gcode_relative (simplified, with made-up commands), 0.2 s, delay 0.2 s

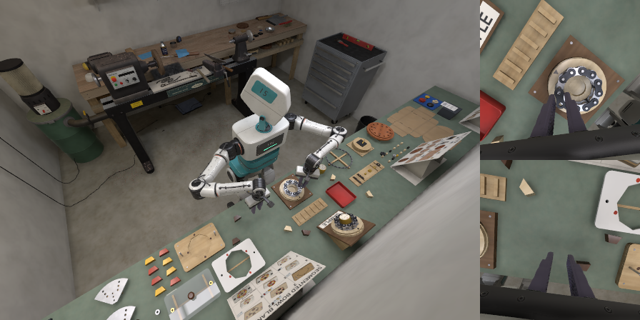R 388 -267 1010, 0 0 -100, 1 -100 0, 30. L 393 89 960, 0 0 -100, -69 -72 0, 20. Base. Camera 757 -598 2095, -52 32 -79, 54 84 -1

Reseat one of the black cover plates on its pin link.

T2 G91 G1 X0.0 Y0.1 Z-7.9 A0.0 B0.0 C0.0 S0.1
